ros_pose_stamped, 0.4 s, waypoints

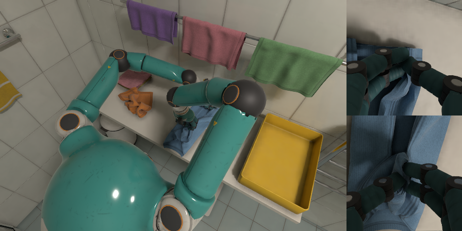R 423 -39 923, 24 -11 -97, 23 -96 17, 0, tips 0 -8 143, 12 7 145, -12 7 145. L 611 -71 898, 33 -48 -81, 5 -85 52, 0, tips 0 4 144, 12 -3 145, -12 -6 147. Base. Camera -22 -296 1667, 48 37 -79, 59 -81 -2
right_pose: {position: {x: 0.4226, y: -0.0394, z: 0.9235}, orientation: {x: 0.983, y: 0.127, z: 0.111, w: 0.071}}
right_gripper: {position: 0.0000}
right_thumb: {thumb_x: 0.0000, thumb_y: -0.0079, thumb_z: 0.1433}
right_index: {index_x: 0.0115, index_y: 0.0067, index_z: 0.1452}
right_middle: {middle_x: -0.0115, middle_y: 0.0065, middle_z: 0.1449}
left_pose: {position: {x: 0.6110, y: -0.0706, z: 0.8983}, orientation: {x: 0.950, y: 0.070, z: 0.156, w: 0.263}}
left_gripper: {position: 0.0000}
left_thumb: {thumb_x: 0.0000, thumb_y: 0.0045, thumb_z: 0.1440}
left_index: {index_x: 0.0115, index_y: -0.0028, index_z: 0.1447}
left_middle: {middle_x: -0.0115, middle_y: -0.0065, middle_z: 0.1467}
base: {forward: 0.0000, left: 0.0000, turn_left: 0.000}

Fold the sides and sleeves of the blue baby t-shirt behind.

right_pose: {position: {x: 0.4226, y: -0.0640, z: 0.9459}, orientation: {x: 0.981, y: 0.160, z: 0.090, w: 0.062}}
right_thumb: {thumb_x: 0.0000, thumb_y: -0.0024, thumb_z: 0.1412}
right_index: {index_x: 0.0115, index_y: 0.0016, index_z: 0.1428}
right_middle: {middle_x: -0.0115, middle_y: 0.0021, middle_z: 0.1431}
left_pose: {position: {x: 0.6108, y: -0.0831, z: 0.9045}, orientation: {x: 0.958, y: 0.066, z: 0.164, w: 0.225}}
left_thumb: {thumb_x: 0.0000, thumb_y: -0.0026, thumb_z: 0.1408}
left_index: {index_x: 0.0115, index_y: 0.0004, index_z: 0.1434}
left_middle: {middle_x: -0.0115, middle_y: 0.0024, middle_z: 0.1427}
